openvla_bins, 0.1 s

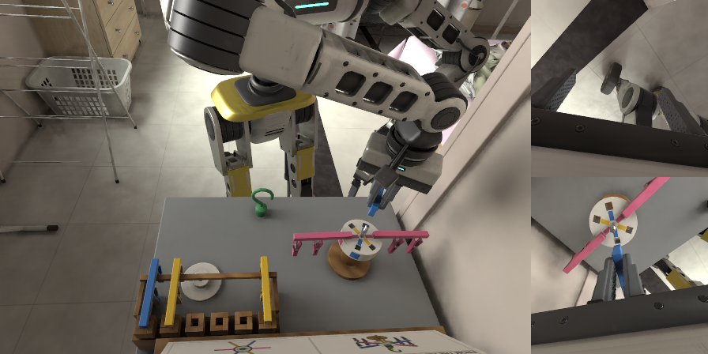R 203 41 562, -7 66 75, -90 -37 23, 11. L 319 38 1023, -7 66 74, -76 45 -48, 110. Base. Camera 1405, 7 -66 -74

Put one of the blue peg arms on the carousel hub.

128 133 134 128 128 128 0 128 128 128 128 128 128 255 128 128 128
